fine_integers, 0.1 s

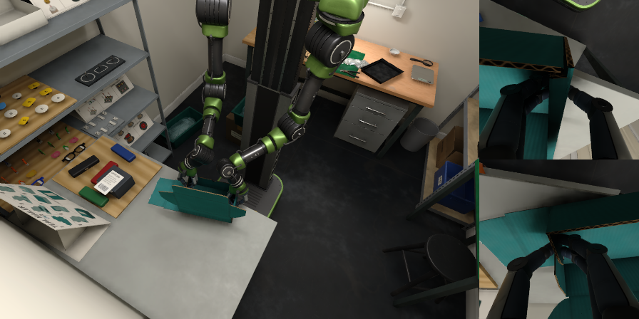R 463 -148 854, 21 5 -98, -23 97 0, 0, tips 0 -8 145, 12 4 145, -12 7 146. L 411 95 818, 17 3 -98, -29 96 -2, 3, tips 0 7 143, 12 -13 143, -12 -13 144. Base. Camera 959 331 1979, -55 -24 -80, -48 88 6
46271,-14848,85404,-3365,29053,346,0,0,-831,14491,1151,424,14544,-1151,718,14571,41064,9524,81849,-4423,29317,69,350,0,748,14274,1152,-1313,14350,-1151,-1312,14434,0,0,0

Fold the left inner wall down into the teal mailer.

46279,-14806,85348,-3201,29079,336,0,0,1478,13274,1152,-1474,13444,-1151,-1086,13652,41123,9449,81852,-4406,29317,110,0,0,-1182,13230,1151,-344,14018,-1151,20,13917,13,0,-1
